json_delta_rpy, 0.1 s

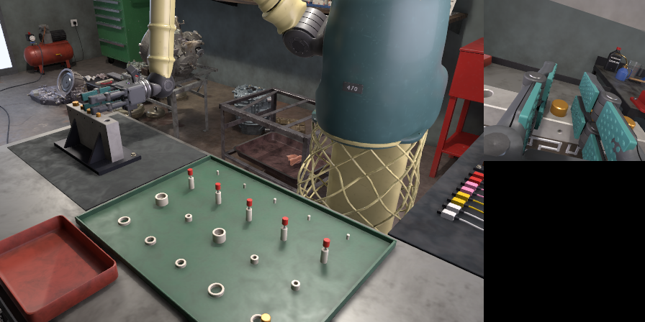R 690 -562 149, 99 -16 0, -16 -99 -1, 30. Camera 1323 344 522, -74 -48 -48, -55 84 0

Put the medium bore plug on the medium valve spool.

{"arm": {"position": {"x": 0.4, "y": -0.1, "z": 6.0}}}
